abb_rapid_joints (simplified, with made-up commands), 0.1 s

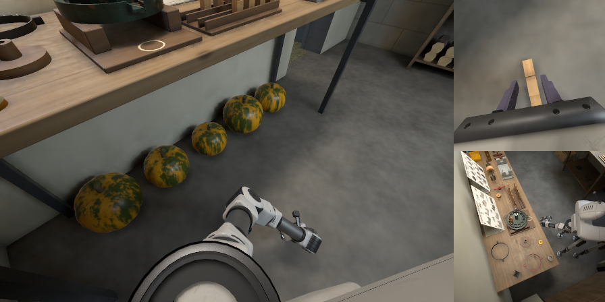R joints 24 51 124 70 156 76 -138, 501 -379 52, 60 3 -80, 6 -100 1, 46. Torso joints 231. Base. Camera 245 -21 1018, 63 -17 -76, -26 -96 0
MoveAbsJ [24.5,51.5,124.5,70.3,155.9,75.6,-137.7], v10, fine, tool0;
g_MoveTo 45.9;
Set_torso [230.7];
Set_base [0.0,0.0,0.0];

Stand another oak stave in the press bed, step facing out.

MoveAbsJ [26.2,49.9,123.9,65.3,156.1,72.6,-137.1], v200, fine, tool0;
Set_base [0.1,-0.1,0.0];
